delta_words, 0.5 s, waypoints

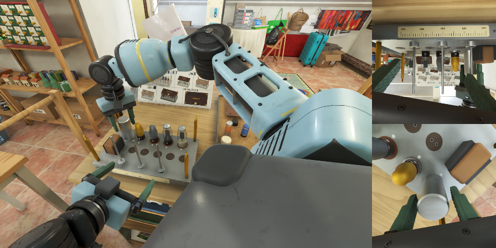R -234 380 451, 0 100 0, -76 0 -65, 55. L -146 367 225, 21 45 87, -92 -20 33, 110. Base. Head -55 40. Camera 1321, 0 64 77, 100 0 0

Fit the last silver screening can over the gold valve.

R left 1 up 22 away 1 tipaway 0 L right 0 B500500500
